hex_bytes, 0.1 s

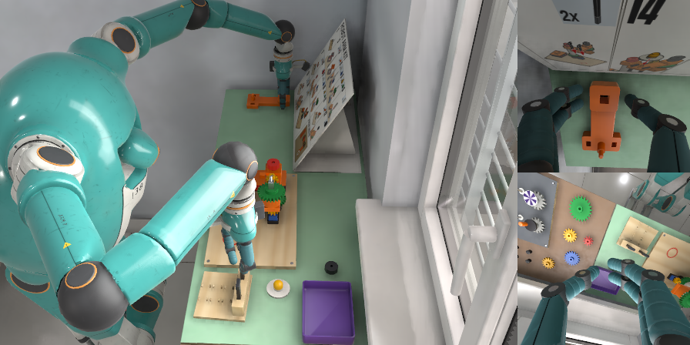R -54 851 753, 0 100 0, -35 0 94, 11, tips 0 -15 145, 12 13 146, -12 14 147. L 51 1095 1666, 0 100 0, -6 0 -100, 59, tips 0 39 145, 12 -38 147, -12 -37 147. Base. Camera 1114, -2 65 76, 100 3 0

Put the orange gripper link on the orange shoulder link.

800800800800800800E878008008008008008008008008008008008008008008008DF8007C57F780083C80080083C800800800800
